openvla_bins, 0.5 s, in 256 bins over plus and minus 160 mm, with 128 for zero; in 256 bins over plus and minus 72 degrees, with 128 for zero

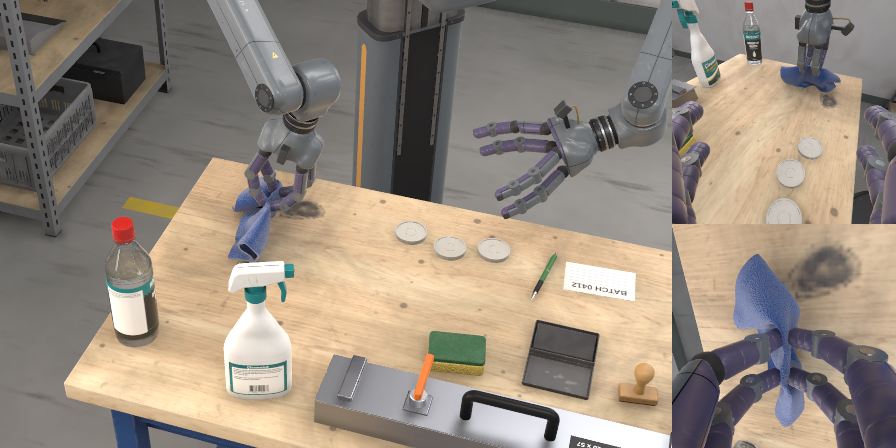R -115 -55 2004, -28 67 68, 91 42 -4, 1, tips 22 -7 176, 22 13 175, -22 10 176, -22 -11 175. L 280 -93 1902, -93 33 15, -11 -65 75, 151, tips 22 88 176, 22 -88 176, -22 -88 176, -22 88 176. Camera 2252, 2 -76 -65

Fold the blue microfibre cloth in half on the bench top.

155 133 121 129 127 129 0 128 128 128 128 128 128 128 128 128 128 128 128 128 128 128 128 128 128 255 128 128 128 128 128 128 128 128 128 128 128 128
